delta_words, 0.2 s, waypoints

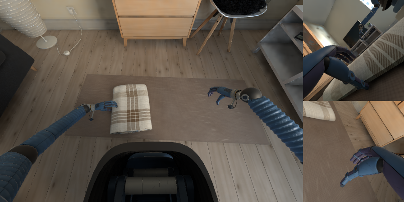R 475 720 347, 0 100 0, -51 0 86, 71, tips 15 -2 142, 23 84 142, 6 84 142, -10 85 137. L -346 919 348, 75 65 14, -63 76 -12, 91, tips 15 12 144, 23 -94 142, 6 -94 142, -10 -95 137. Camera 982, 0 91 42, 100 0 0

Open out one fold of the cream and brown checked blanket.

R away 1 tipaway 0 open 1t500500500i500501500m500499500r500500500 L right 0 tipleft 1 close 1t500498499i500500500m500502500r500502500
